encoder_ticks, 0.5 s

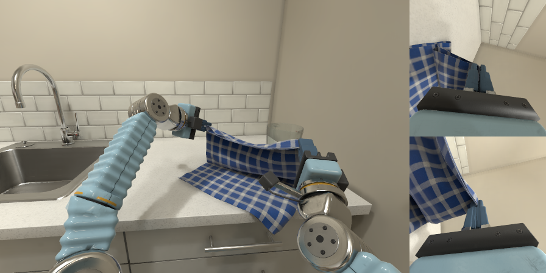R joints -60 43 31 79 20 -35 45, 243 454 1063, 33 88 35, -12 -33 94, 3. L joints 10 -48 -30 74 -22 59 -114, 34 664 1063, 66 67 -33, 24 23 94, 7. Torso joints 252. Camera -22 95 1202, 9 95 -29, 100 -9 0
1370,2543,2401,2943,2270,1647,2565,3,2157,1507,1712,2894,1801,2717,756,7,252

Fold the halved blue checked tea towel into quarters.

1353,2671,2411,2663,2197,1793,2563,0,2098,1580,1683,2835,1799,2611,782,7,252
